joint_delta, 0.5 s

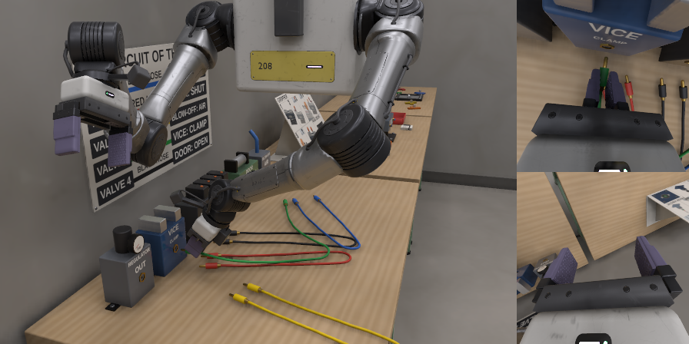R joints 48 7 -19 94 25 -107 120, 636 -133 392, 44 20 -87, 90 -9 43, 94. L joints 63 0 -122 92 38 -32 32, 302 -169 62, 0 -56 -83, -100 0 0, 13. Torso joints 556. Base. Camera 1179 352 585, -88 -36 -32, -37 93 -2

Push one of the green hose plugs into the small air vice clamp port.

L493471510472510487503487 B500500500
